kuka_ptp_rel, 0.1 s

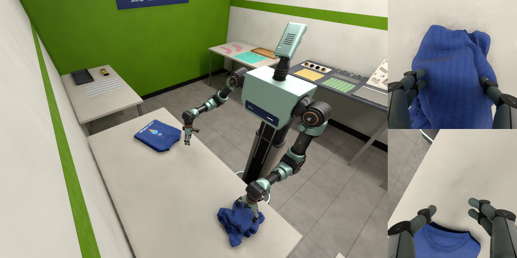R joints -10 35 108 34 -95 -30, 371 -383 902, 0 -1 -100, 76 65 0, 60, tips 0 -39 146, 12 38 147, -12 38 147. L joints 0 3 100 3 -100 -89, 415 254 867, 0 0 -100, 0 100 0, 100, tips 0 59 146, 12 -58 147, -12 -57 147. Torso joints 849. Base. Camera 912 438 1895, -44 -61 -67, -81 59 0

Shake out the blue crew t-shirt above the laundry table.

R: PTP_REL {A1 -0.04, A2 0.01, A3 0.06, A4 -0.01, A5 0.00, A6 0.04}
R: GRIP(59.7)
L: PTP_REL {A1 -0.11, A2 0.04, A3 -0.86, A4 0.04, A5 0.97, A6 -0.04}
L: GRIP(100.3)
